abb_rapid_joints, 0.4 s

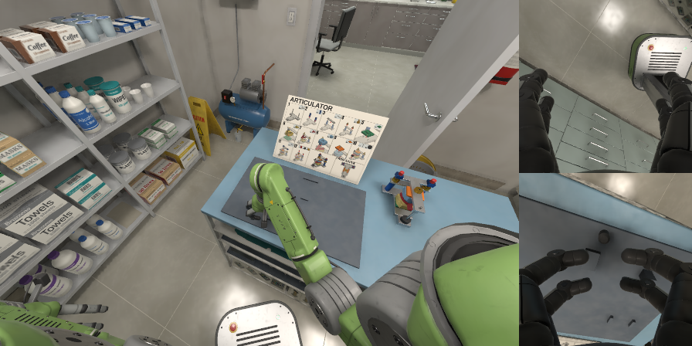R joints -19 -34 80 68 121 142 66, 429 -92 56, 8 -2 -100, 24 97 0, 32, tips 19 -24 130, 18 24 130, -18 24 130, -18 -24 130. L joints 65 -50 88 79 106 164 131, 202 463 86, 0 0 -100, 0 -100 0, 126, tips 18 74 147, 18 -74 147, -18 -74 147, -18 74 147. Torso joints 759. Base. Head -10 50. Camera 107 -12 701, 63 -11 -77, -17 -98 0
T_ROB_R: MoveAbsJ [-18.7,-33.7,79.7,68.3,121.5,142.2,65.8], vmax, fine, tool0;
T_ROB_R: g_MoveTo 31.9;
T_ROB_R: Set_thumb [18.6,-23.9,130.3];
T_ROB_R: Set_index [18.4,24.0,130.3];
T_ROB_R: Set_middle [-18.4,23.9,130.5];
T_ROB_R: Set_ring [-18.4,-24.0,130.3];
T_ROB_L: MoveAbsJ [65.3,-49.7,88.1,79.4,106.0,163.6,130.7], vmax, fine, tool0;
T_ROB_L: g_MoveTo 126.1;
T_ROB_L: Set_thumb [18.4,74.0,146.6];
T_ROB_L: Set_index [18.4,-74.1,146.5];
T_ROB_L: Set_middle [-18.4,-74.1,146.5];
T_ROB_L: Set_ring [-18.4,74.1,146.5];
Set_torso [758.8];
Set_base [0.0,0.0,0.0];
Set_head [-10.0,50.3];

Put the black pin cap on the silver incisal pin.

T_ROB_R: MoveAbsJ [-18.6,-31.5,70.4,71.5,126.8,134.9,71.3], vmax, fine, tool0;
T_ROB_R: Set_thumb [18.6,-24.1,130.0];
T_ROB_R: Set_index [18.4,24.1,130.1];
T_ROB_R: Set_middle [-18.4,24.2,130.6];
T_ROB_R: Set_ring [-18.4,-24.2,130.4];
